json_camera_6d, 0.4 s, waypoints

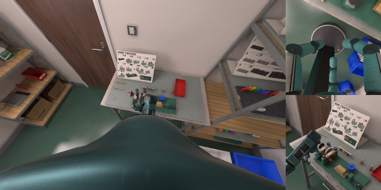R -23 129 782, 0 50 87, 96 24 -14, 46, tips 0 -31 152, 27 16 152, -27 16 152. Base. Camera 912, 0 -50 -87
{"arm": {"position": [-0.023, 0.129, 0.782], "rotation": [0.273, -0.834, 0.480, 0.962, 0.236, -0.137], "gripper": 0.046, "thumb": [0.000, -0.031, 0.152], "index": [0.027, 0.016, 0.152], "middle": [-0.027, 0.016, 0.152]}, "base": [0.000, 0.000, 0.000]}

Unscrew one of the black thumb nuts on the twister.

{"arm": {"position": [-0.067, 0.037, 0.812], "rotation": [0.629, -0.674, 0.388, 0.778, 0.544, -0.316], "gripper": 0.046, "thumb": [0.000, -0.031, 0.152], "index": [0.028, 0.015, 0.153], "middle": [-0.028, 0.015, 0.153]}, "base": [0.001, 0.000, 0.000]}
